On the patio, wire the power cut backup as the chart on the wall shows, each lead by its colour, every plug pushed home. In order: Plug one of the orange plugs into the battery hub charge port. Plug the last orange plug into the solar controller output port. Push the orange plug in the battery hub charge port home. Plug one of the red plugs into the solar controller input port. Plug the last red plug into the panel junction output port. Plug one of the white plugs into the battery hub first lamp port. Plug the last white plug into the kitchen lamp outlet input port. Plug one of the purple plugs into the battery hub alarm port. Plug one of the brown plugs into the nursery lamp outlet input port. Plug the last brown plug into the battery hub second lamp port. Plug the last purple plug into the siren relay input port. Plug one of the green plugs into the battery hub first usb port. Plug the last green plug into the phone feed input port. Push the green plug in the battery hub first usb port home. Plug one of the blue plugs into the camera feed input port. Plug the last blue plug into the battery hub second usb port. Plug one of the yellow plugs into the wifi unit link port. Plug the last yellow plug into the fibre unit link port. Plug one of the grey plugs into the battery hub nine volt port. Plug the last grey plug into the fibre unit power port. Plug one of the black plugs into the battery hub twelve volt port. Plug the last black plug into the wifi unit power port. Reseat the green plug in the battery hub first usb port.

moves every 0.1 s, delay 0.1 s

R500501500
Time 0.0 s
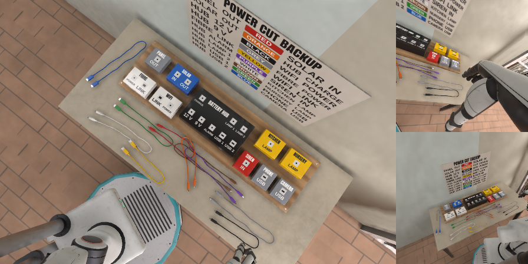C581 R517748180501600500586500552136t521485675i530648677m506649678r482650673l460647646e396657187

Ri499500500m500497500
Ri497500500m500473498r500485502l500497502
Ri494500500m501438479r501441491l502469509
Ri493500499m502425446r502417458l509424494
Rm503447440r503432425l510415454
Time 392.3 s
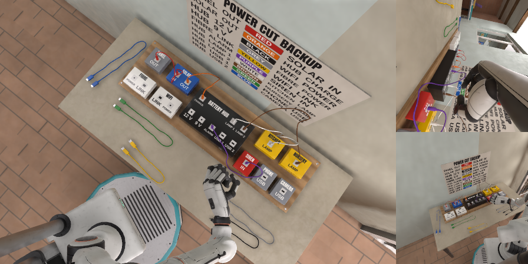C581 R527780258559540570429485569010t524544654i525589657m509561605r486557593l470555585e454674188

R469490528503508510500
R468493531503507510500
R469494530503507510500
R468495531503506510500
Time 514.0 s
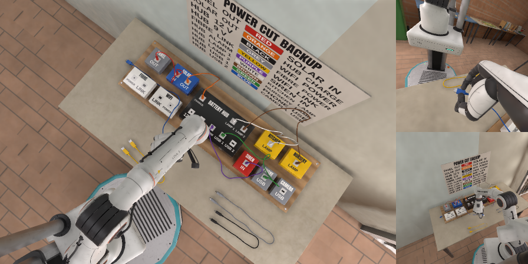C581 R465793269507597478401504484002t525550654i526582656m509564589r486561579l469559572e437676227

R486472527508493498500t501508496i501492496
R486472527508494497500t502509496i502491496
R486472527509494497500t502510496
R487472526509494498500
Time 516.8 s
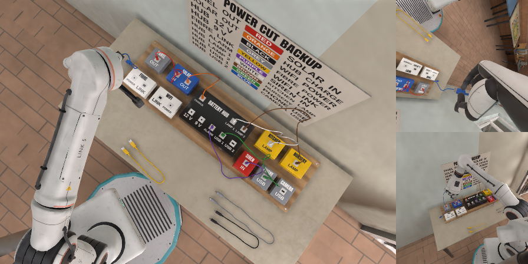C581 R432691337514568572421551467002t525550655i525582657m509564589r486561579l469559572e412662213

R500464496510498499500t501504498i501496498
R503465488509499500500t501505498
R505467483508500500500t501504498
R506470480507500500500
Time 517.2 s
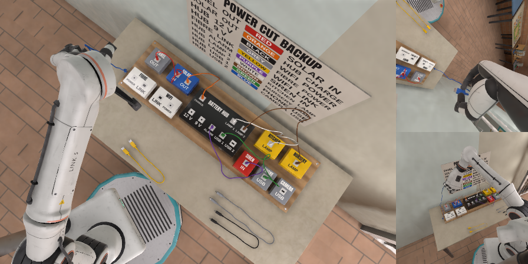C581 R432675335512557581422556472002t525550654i526583657m509564589r486561579l469559572e411661210

R506473480507500500500
R506475481507500499500
R504482486505501499500
R503489492
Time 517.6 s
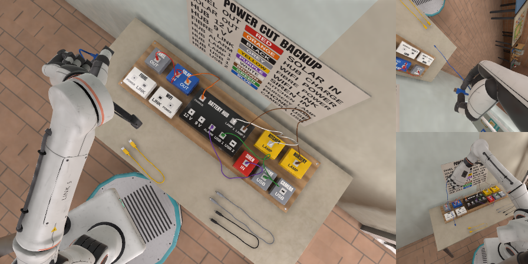C581 R435662327513549586422559478002t525550654i526582657m509564589r486561579l469559572e409659202

R502495496501500500500
hold
hold
hold
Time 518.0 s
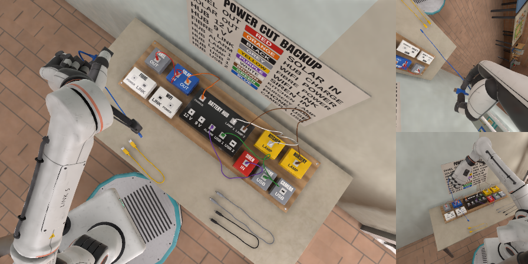C581 R435660326513547587422559479002t525550654i526582657m509564589r486561579l469559572e409658200

hold
hold
hold
hold
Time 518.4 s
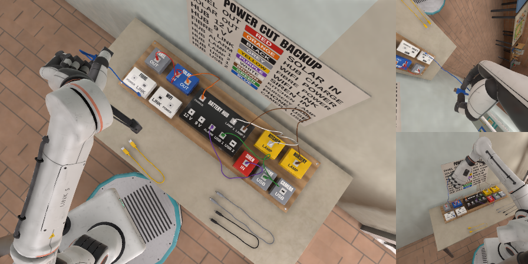C581 R435660326513547587422559479002t525550654i526582657m509564589r486561579l469559572e409658200

hold
hold
hold
hold
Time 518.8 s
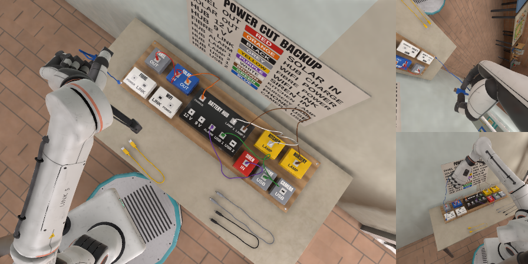C581 R435660326513547587422559479002t525550654i526582657m509564589r486561579l469559572e409658200

hold
hold
hold
hold
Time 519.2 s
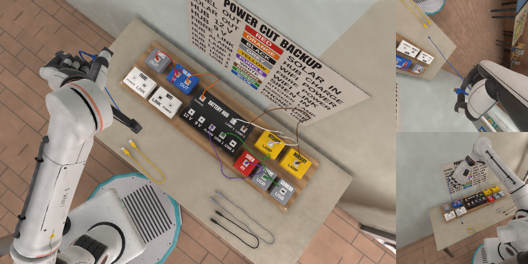C581 R435660326513547587422559479002t525550654i526582657m509564589r486561579l469559572e409658200

hold
hold
hold
hold
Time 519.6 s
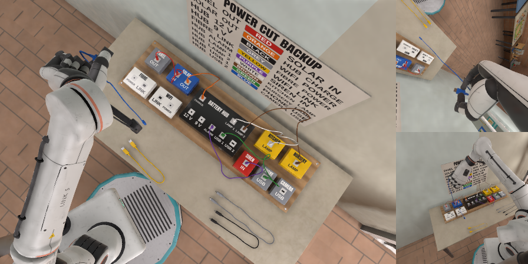C581 R435660326513547587422559479002t525550654i526582657m509564589r486561579l469559572e409658200

hold
hold
hold
hold
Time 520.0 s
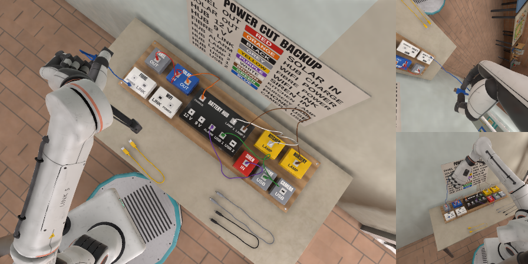C581 R435660326513547587422559479002t525550654i526582657m509564589r486561579l469559572e409658200

hold
hold
hold
hold
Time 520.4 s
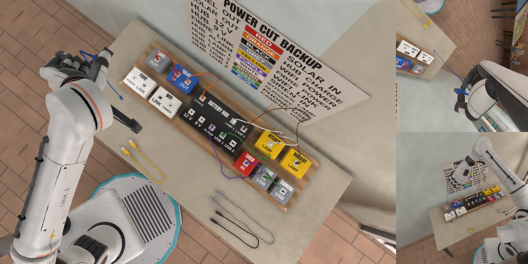C581 R435660326513547587422559479002t525550654i526582657m509564589r486561579l469559572e409658200

hold
hold
hold
hold
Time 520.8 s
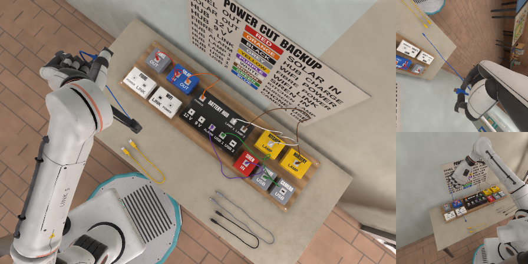C581 R435660326513547587422559479002t525550654i526582657m509564589r486561579l469559572e409658200

hold
hold
hold
hold
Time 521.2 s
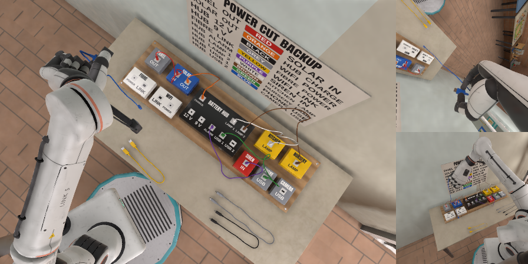C581 R435660326513547587422559479002t525550654i526582657m509564589r486561579l469559572e409658200

hold
hold
hold
hold
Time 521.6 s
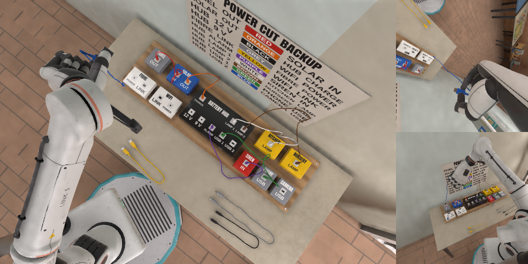C581 R435660326513547587422559479002t525550654i526582657m509564589r486561579l469559572e409658200

hold
hold
hold
hold
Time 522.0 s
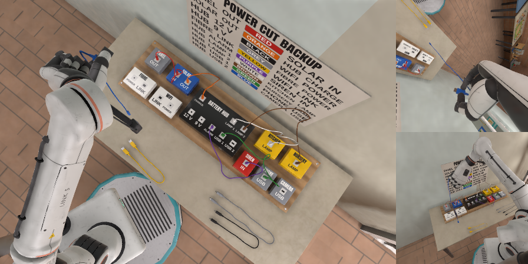C581 R435660326513547587422559479002t525550654i526582657m509564589r486561579l469559572e409658200

hold
hold
hold
hold
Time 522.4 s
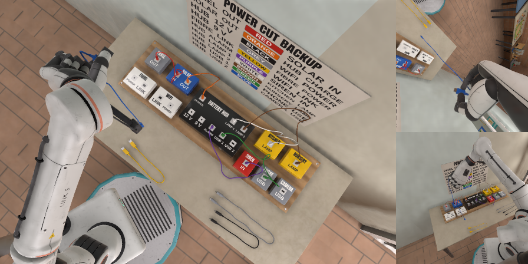C581 R435660326513547587422559479002t525550654i526582657m509564589r486561579l469559572e409658200

hold
hold
hold
hold
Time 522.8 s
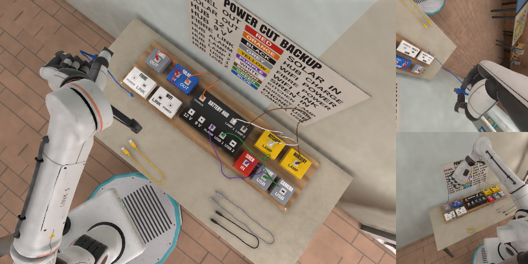C581 R435660326513547587422559479002t525550654i526582657m509564589r486561579l469559572e409658200

hold
hold
hold
hold
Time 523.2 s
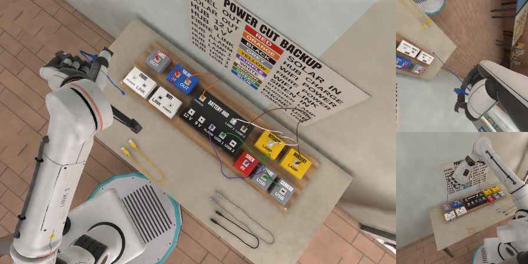C581 R435660326513547587422559479002t525550654i526582657m509564589r486561579l469559572e409658200

hold
hold
hold
hold
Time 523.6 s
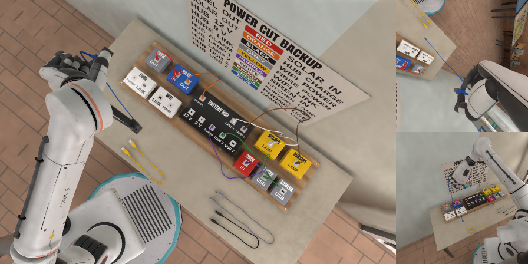C581 R435660326513547587422559479002t525550654i526582657m509564589r486561579l469559572e409658200

hold
hold
hold
hold
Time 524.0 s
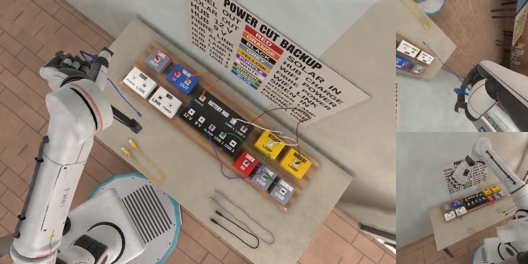C581 R435660326513547587422559479002t525550654i526582657m509564589r486561579l469559572e409658200

hold
hold
hold
hold
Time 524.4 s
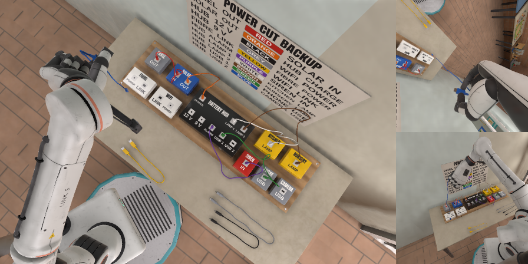C581 R435660326513547587422559479002t525550654i526582657m509564589r486561579l469559572e409658200

R502502495500501500500
R505504490500502501500
R509505481499503502500
R513507474499504502500
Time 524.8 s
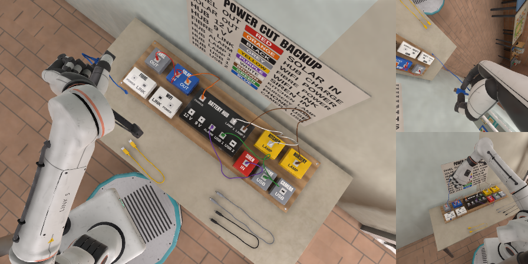C581 R437661324514548587421558481002t525550654i526582657m509564589r486561579l469559572e408658198

R517509468499505502500
R518511465499505503500i501494497
R517512466498506503500t501506498
R516513469498506503500t501507498i501493496
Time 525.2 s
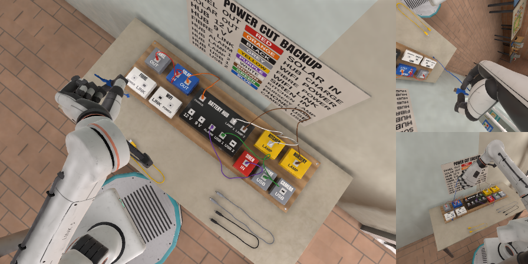C581 R444665310519549585418555486002t525550654i526582656m509564589r486561579l469559572e403657188

R516515473498507503500t501508497i502492496
R517519474498507504500t501509497i502491495
R517523477498507505500t501509496i502490495
R518526478497507505500
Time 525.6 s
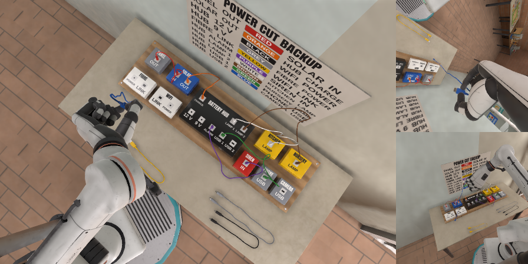C581 R451671298524552582414550494001t525551654i526582656m509564589r486561579l469559572e397657181

R519529478496506506500
R520530478496506507500
R521530479497507507500
R521528479498507506500
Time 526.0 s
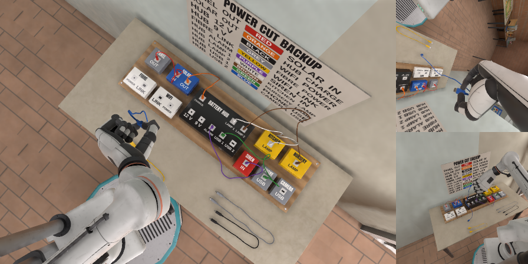C581 R460684288526557578409541500001t525551654i526582656m509564589r486561579l469559572e394657180

R522528478498508506500
R522528478498508506500
R521525479498508506500
R522524479498508506500
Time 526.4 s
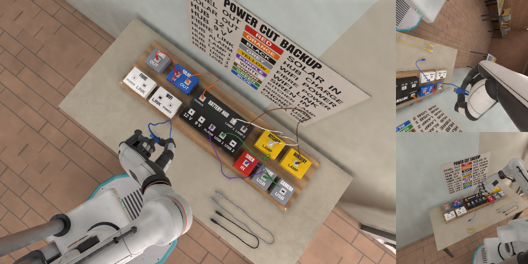C581 R469696279528561574406532510001t525551654i526582656m509564589r486561579l469559572e393657180

R522524479498508506500
R523526478498508506500
R523525478499508506500
R524526478499509506500
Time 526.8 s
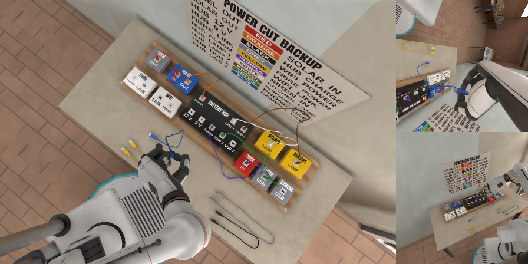C581 R479706269530566569405523520001t525551654i526582656m509564589r486561579l469559572e395657183

R523525479499509506500
R523526478500509507500
R524525478500508506500
R525524478500508506500
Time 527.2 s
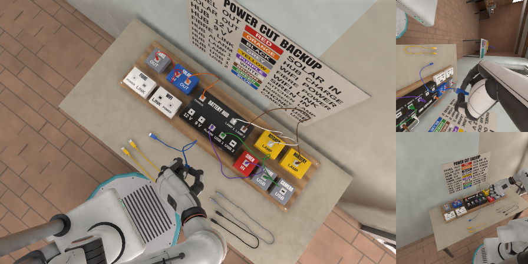C581 R490717260531569566406512532001t525551654i526582656m509564589r486561579l469559572e401657185

R526524478501508506500
R526524478501508505500
R526522478501508505500
R526520478501508504500
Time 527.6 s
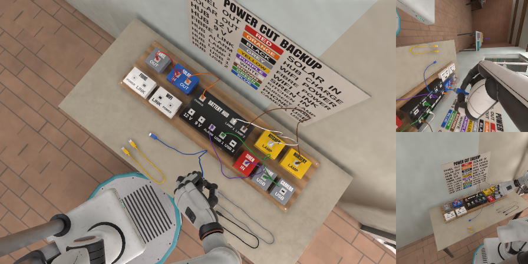C581 R501727250532570563410503543001t525551654i526582656m509564589r486561579l469559572e410657187

R525520478501507504500
R524519479502506503500
R526520478502507503500
R528521478502507503500
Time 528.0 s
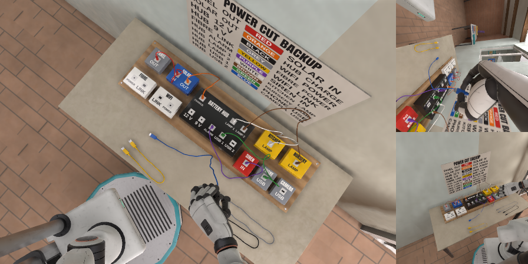C581 R512735240534570563414495551001t525551654i526582656m509564589r486561579l469559572e421659186

R528521479502507502500
R528522479502506502500
R528521479502506502500
R528521479502506501500
